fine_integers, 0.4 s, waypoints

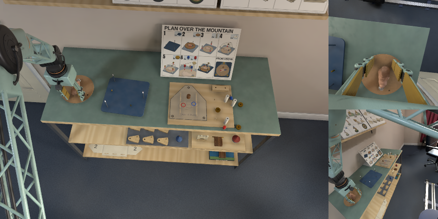R 872 237 852, 0 0 -100, 3 100 0, 72. Base. Camera 219 -289 2021, 46 2 -89, 6 -100 1
87229,23701,85164,-479,-31404,15,7154,0,0,0

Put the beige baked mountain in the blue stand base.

90078,24233,85943,-480,-31404,17,7152,2,21,-1
